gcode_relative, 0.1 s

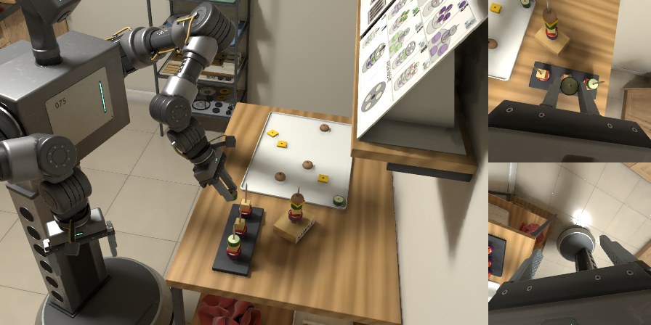R 402 -310 224, 0 0 -100, -57 -82 0, 110. L 545 77 183, 52 16 -84, 29 -96 0, 33. Base. Camera 1005 -741 1053, -35 69 -63, 88 48 3

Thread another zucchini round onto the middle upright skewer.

T2 G91 G1 X0.2 Y0.3 Z-1.2 A0.0 B0.0 C0.0 S0.0
